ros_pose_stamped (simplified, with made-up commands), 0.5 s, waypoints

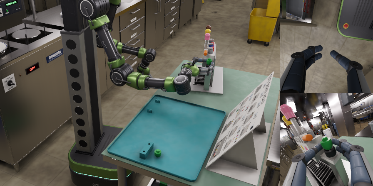R 662 -148 1070, 69 72 6, 70 -65 -30, 27, tips 0 -17 146, 12 21 146, -12 32 147. L 249 227 677, 19 1 -98, -98 -4 -19, 20, tips 0 19 145, 12 -18 147, -12 -18 147. Base. Camera 680 -1668 1772, -21 83 -51, 97 24 0
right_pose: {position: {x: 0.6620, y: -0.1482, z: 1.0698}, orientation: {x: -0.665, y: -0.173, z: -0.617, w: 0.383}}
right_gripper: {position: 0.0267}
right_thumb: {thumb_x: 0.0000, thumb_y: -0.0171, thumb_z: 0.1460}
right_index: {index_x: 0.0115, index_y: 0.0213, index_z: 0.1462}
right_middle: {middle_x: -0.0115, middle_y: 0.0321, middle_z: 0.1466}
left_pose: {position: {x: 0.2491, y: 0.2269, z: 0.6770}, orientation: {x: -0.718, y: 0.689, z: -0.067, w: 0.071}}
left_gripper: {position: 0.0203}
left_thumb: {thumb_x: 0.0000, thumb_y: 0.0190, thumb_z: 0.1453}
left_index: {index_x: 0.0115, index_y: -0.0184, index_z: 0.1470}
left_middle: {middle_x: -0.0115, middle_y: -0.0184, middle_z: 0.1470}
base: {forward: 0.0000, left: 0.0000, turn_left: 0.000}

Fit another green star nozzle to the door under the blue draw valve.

right_pose: {position: {x: 0.6521, y: -0.1581, z: 1.0875}, orientation: {x: -0.665, y: -0.173, z: -0.617, w: 0.383}}
right_gripper: {position: 0.0118}
right_thumb: {thumb_x: 0.0000, thumb_y: -0.0102, thumb_z: 0.1439}
right_index: {index_x: 0.0115, index_y: 0.0123, index_z: 0.1433}
right_middle: {middle_x: -0.0115, middle_y: 0.0321, middle_z: 0.1465}
left_pose: {position: {x: 0.2490, y: 0.2269, z: 0.6771}, orientation: {x: -0.718, y: 0.689, z: -0.066, w: 0.071}}
left_gripper: {position: 0.0208}
left_thumb: {thumb_x: 0.0000, thumb_y: 0.0192, thumb_z: 0.1453}
left_index: {index_x: 0.0115, index_y: -0.0183, index_z: 0.1470}
left_middle: {middle_x: -0.0115, middle_y: -0.0183, middle_z: 0.1470}
base: {forward: 0.0000, left: 0.0001, turn_left: 0.000}
